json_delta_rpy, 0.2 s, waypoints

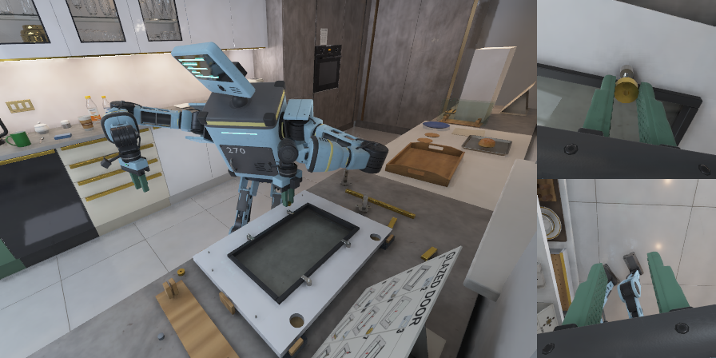R 473 -301 163, 0 0 -100, -26 -97 0, 40. L 347 258 94, 0 0 -100, -87 50 0, 22. Base. Camera 1103 435 610, -84 -28 -47, -29 96 -5

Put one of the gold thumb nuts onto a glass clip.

{"right": {"rotation": {"roll": 0.2, "pitch": -0.3, "yaw": 0.4}}, "left": {"position": {"x": -0.3, "y": 0.6, "z": -10.2}, "rotation": {"roll": 0.0, "pitch": 0.1, "yaw": 1.0}, "grip": 0.15}, "base": {"forward": 0.1, "left": -0.4, "turn_left": 0.0}}
